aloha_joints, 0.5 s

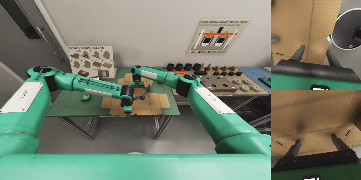R joints 76 5 -94 53 103 -98 47, 609 -11 18, -49 -1 -87, 2 -100 0, 100. L joints 85 25 -107 116 72 -76 5, 455 46 39, 9 0 -100, -100 0 -9, 72. Torso joints 685. Base. Head 0 48. Camera 131 1 615, 67 0 -74, 0 -100 0
[1.475, 0.440, -1.859, 2.031, 1.251, -1.325, 0.079, 0.65, 1.318, 0.095, -1.634, 0.920, 1.795, -1.702, 0.817, 0.91, 0.685, 0.000, 0.000, 0.000, 0.000, 0.837]

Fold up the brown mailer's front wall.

[1.550, 0.438, -1.861, 2.109, 1.050, -1.383, 0.200, 0.63, 1.302, 0.093, -1.641, 0.918, 1.794, -1.696, 0.813, 0.91, 0.684, 0.000, 0.000, 0.000, 0.001, 0.837]
